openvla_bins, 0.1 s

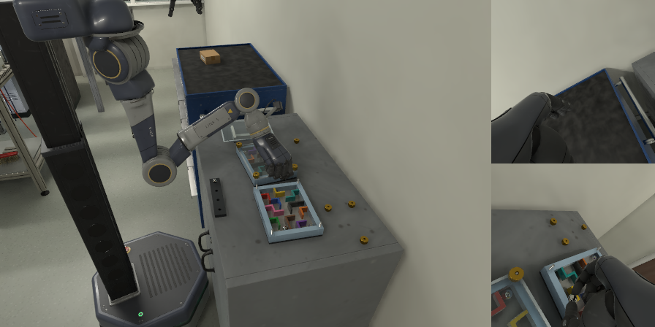R 92 39 924, 0 80 60, 69 43 -58, 3, tips 18 33 106, 18 59 108, 7 44 72, -10 41 65, -21 40 58. L -233 -586 1217, 0 80 60, -90 27 -36, 96, tips 15 12 123, 21 -106 124, 4 -106 125, -13 -107 122, -28 -104 102. Base. Camera 643, 0 -80 -60

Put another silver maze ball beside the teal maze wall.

138 132 126 128 136 134 7 128 128 128 128 128 128 128 128 128 128 128 128 128 128 128 128 128 128 128 128 128 255 128 128 128 128 128 128 128 128 128 128 128 128 128 128 128 128 128 128
